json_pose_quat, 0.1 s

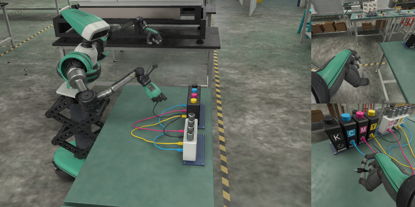R 601 -242 878, 28 40 -87, 62 -77 -15, 1, tips 17 35 106, 24 57 107, 6 45 62, -10 43 55, -22 42 50. L 494 293 1043, 12 -53 -84, -98 -21 0, 18, tips 17 -24 107, 17 -70 108, 6 -43 74, -10 -40 66, -21 -39 60. Base. Camera 799 -1887 1754, -12 87 -48, 99 13 -3
{"right": {"position": [0.601, -0.242, 0.878], "rotation": [0.151, -0.919, -0.304, -0.202], "gripper": 0.001, "thumb": [0.017, 0.035, 0.106], "index": [0.024, 0.057, 0.107], "middle": [0.006, 0.045, 0.062], "ring": [-0.010, 0.043, 0.055], "little": [-0.022, 0.042, 0.050]}, "left": {"position": [0.494, 0.293, 1.043], "rotation": [0.179, 0.745, -0.603, 0.223], "gripper": 0.018, "thumb": [0.017, -0.024, 0.107], "index": [0.017, -0.070, 0.108], "middle": [0.006, -0.043, 0.074], "ring": [-0.010, -0.040, 0.066], "little": [-0.021, -0.039, 0.060]}, "base": [0.000, 0.000, 0.000]}

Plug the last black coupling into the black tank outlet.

{"right": {"position": [0.618, -0.235, 0.873], "rotation": [0.133, -0.943, -0.222, -0.210], "gripper": 0.000, "thumb": [0.019, 0.044, 0.102], "index": [0.020, 0.050, 0.104], "middle": [0.007, 0.044, 0.062], "ring": [-0.010, 0.044, 0.055], "little": [-0.021, 0.041, 0.051]}, "left": {"gripper": 0.019, "thumb": [0.017, -0.023, 0.107], "index": [0.016, -0.071, 0.107]}}
